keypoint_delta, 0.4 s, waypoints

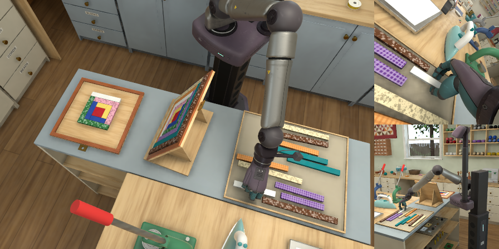R 255 989 246, 0 100 0, -27 0 -96, 28, tips 15 26 125, 24 68 125, 6 68 126, -10 40 66, -21 39 59. Base. Camera 1894, 1 89 45, 100 -1 0

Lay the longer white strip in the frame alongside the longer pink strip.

R500500500497500488503500511t500507500i500495501m500493500r500500500l500500500 B500500500
